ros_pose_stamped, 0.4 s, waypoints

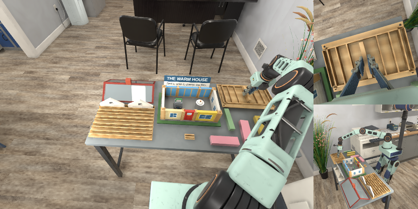R 678 -373 48, 27 0 -96, 1 -100 0, 13. Base. Camera -4 140 730, 63 5 -78, 7 -100 0
pose: {position: {x: 0.6779, y: -0.3732, z: 0.0484}, orientation: {x: -0.990, y: -0.005, z: -0.138, w: 0.001}}
gripper: {position: 0.0132}
base: {forward: 0.0000, left: 0.0000, turn_left: 0.000}

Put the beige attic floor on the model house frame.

pose: {position: {x: 0.6692, y: -0.3598, z: 0.1658}, orientation: {x: -0.990, y: -0.005, z: -0.138, w: 0.001}}
gripper: {position: 0.0000}
base: {forward: -0.0001, left: 0.0001, turn_left: 0.000}
